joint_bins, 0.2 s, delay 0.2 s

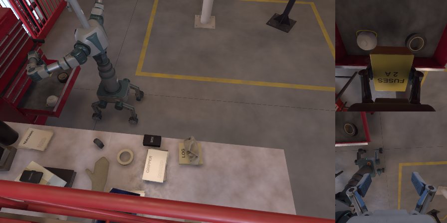R joints 15 112 20 118 -58 101 -146, 340 -396 580, 0 0 -100, 0 -100 0, 96. L joints 91 36 -96 96 -97 80 -119, 522 148 259, -1 0 -100, 0 -100 0, 69. Torso joints 231. Base. Camera -778 1370 1727, 7 -53 -84, -99 -12 -1

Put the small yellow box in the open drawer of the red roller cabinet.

128 128 128 128 128 128 128 255 115 118 124 104 122 114 118 154 128 128 128 128
